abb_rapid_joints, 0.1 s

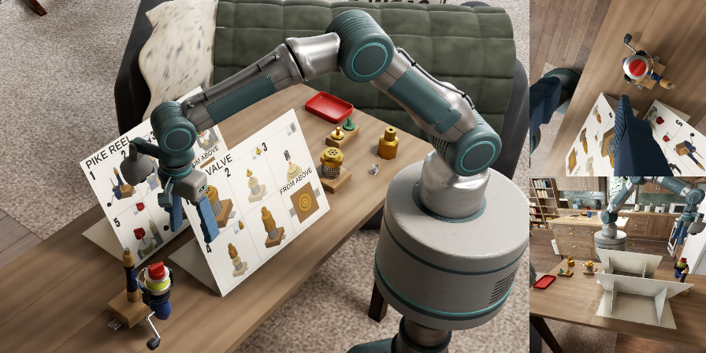R joints -64 40 74 0 66 137, 319 586 312, 0 0 -100, 96 28 0, 70. Torso joints 263. Base. Camera -566 1268 1410, 52 -55 -66, -71 -71 3
MoveAbsJ [-63.7,39.6,74.0,0.3,66.1,137.3], vmax, fine, tool0;
g_MoveTo 70.3;
Set_torso [262.8];
Set_base [0.0,0.0,0.0];

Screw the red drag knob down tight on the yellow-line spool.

Stop;
